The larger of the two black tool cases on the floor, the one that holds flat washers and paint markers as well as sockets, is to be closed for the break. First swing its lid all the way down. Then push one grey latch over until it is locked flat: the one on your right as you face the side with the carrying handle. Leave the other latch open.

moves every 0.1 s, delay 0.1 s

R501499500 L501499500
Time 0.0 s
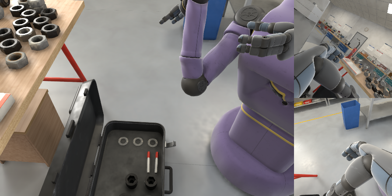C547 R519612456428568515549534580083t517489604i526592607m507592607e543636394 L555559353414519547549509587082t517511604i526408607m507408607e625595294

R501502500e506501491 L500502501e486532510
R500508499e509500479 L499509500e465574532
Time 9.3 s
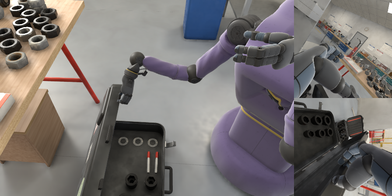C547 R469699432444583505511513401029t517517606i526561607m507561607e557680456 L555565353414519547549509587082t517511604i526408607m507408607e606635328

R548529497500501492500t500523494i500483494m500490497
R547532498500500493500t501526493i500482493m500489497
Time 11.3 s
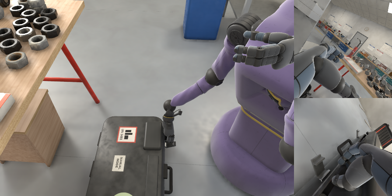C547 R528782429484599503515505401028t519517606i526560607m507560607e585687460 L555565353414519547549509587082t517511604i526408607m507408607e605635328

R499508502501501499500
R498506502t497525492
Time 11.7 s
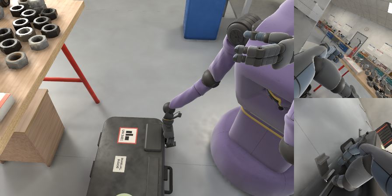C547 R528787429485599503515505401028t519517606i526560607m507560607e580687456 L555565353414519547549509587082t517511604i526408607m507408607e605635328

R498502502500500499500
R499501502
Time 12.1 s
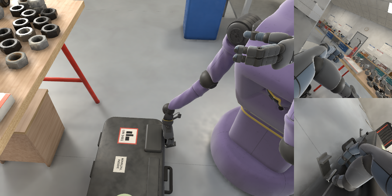C547 R528789429486599502515504401028t519517606i526560607m507560607e577687454 L555565353414519547549509587082t517511604i526408607m507408607e605635328

hold
R499499502501501500500t496526492i500481493
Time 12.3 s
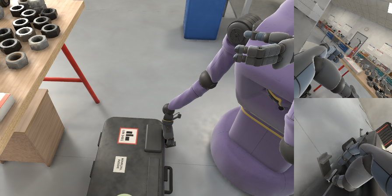C547 R528789429486599502515504401028t519517605i526560607m507560607e576687454 L555565353414519547549509587082t517511604i526408607m507408607e605635328

hold
Rm501489497
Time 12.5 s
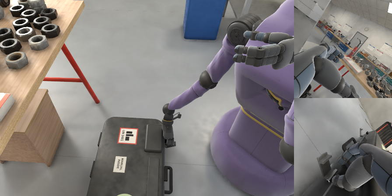C547 R528789429486599503515505401028t518517605i526560607m507560607e576687454 L555565353414519547549509587082t517511604i526408607m507408607e605635328

Rt497520495i500486495m500492498
R501500502t499507499i500495499m500497500
R505500502t500499500i500501500m500501500
R508500502t500497500i500503500m500503500
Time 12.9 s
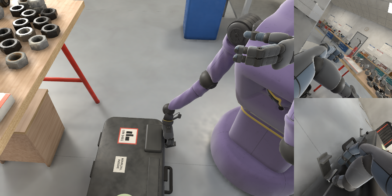C547 R528789429486599503515505401029t518516606i526561607m507561607e576687454 L555565353414519547549509587082t517511604i526408607m507408607e605635328

R512501501t500495500i500505500m500505500
R514500500t500485499i500514499m500516499
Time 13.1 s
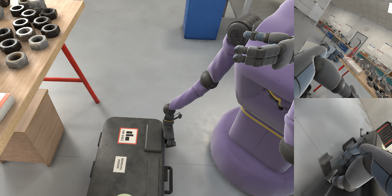C547 R529789429486599503514505401033t518515606i526563607m507563607e578687454 L555565353414519547549509587082t517511604i526408607m507408607e605635328

R517500499t499489500m500517499
R520502499m500510500
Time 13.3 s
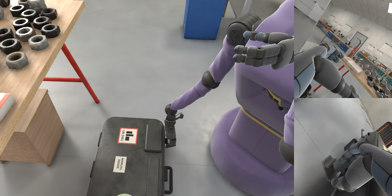C547 R532790429486599503514505401043t518510606i526568607m507568607e580688455 L555565353414519547549509587082t517511604i526408607m507408607e605635328

R524505500500501499500i500502500m500503500
R527511502502504498500m500499500
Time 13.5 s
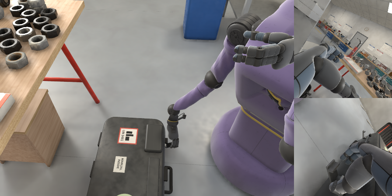C547 R537791429486599503514505401059t517503606i526578606m507578606e584688456 L555565353414519547549509587082t517511604i526408607m507408607e605635328

R526515506504507497500m500499500
R519515511505509495500t500501500
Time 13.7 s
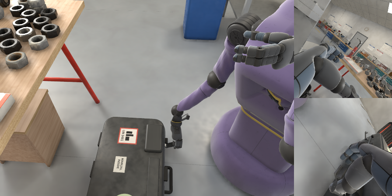C547 R542793429488599505512506401059t517503606i526577606m507577606e587689455 L555565353414519547549509587082t517511604i526408607m507408607e605635328

R508512516505511494500
R498504515505510495500
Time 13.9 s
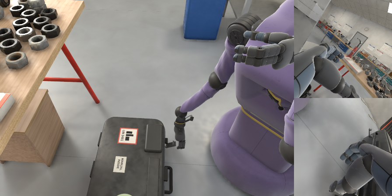C547 R547797432492599509505510401059t517503606i526577606m507577606e588689454 L555565353414519547549509587082t517511604i526408607m507408607e605635328

R492496512504507496500
R491489507502504498500
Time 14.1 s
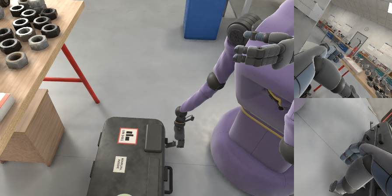C547 R547799436497599514498513401058t517503606i526577606m507577606e586689454 L555565353414519547549509587082t517511604i526408607m507408607e605635328

R492484503
R490481502
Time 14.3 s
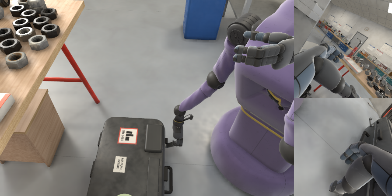C547 R546797437500599515495515401059t517503606i526578606m507578606e587688456 L555565353414519547549509587082t517511604i526408607m507408607e605635328

R488481501
R487483501
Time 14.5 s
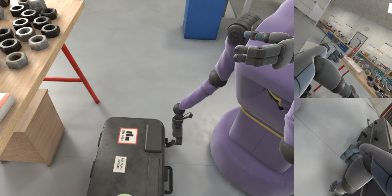C547 R545793437500599515495515401059t517503606i526578606m507578606e590688459 L555565353414519547549509587082t517511604i526408607m507408607e606635328

R487484501
R487487501e493497511
